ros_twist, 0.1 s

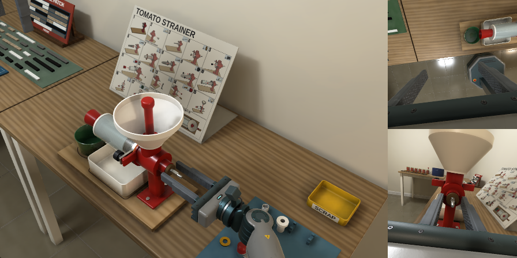R 587 -30 155, 1 100 0, 100 -1 0, 44. L 516 471 442, 0 0 -100, 0 -100 0, 128. Base. Camera 93 -508 888, 58 49 -65, 65 -76 2

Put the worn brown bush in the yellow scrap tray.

right_twist: {linear: {x: 0.000, y: 0.000, z: 0.000}, angular: {x: 0.00, y: 0.00, z: 0.00}}
right_gripper: {position: 0.004}
left_twist: {linear: {x: 0.000, y: 0.000, z: 0.000}, angular: {x: 0.00, y: 0.00, z: 0.00}}
left_gripper: {position: 0.128}
cmd_vel: {linear: {x: 0.000, y: 0.000}, angular: {z: 0.00}}
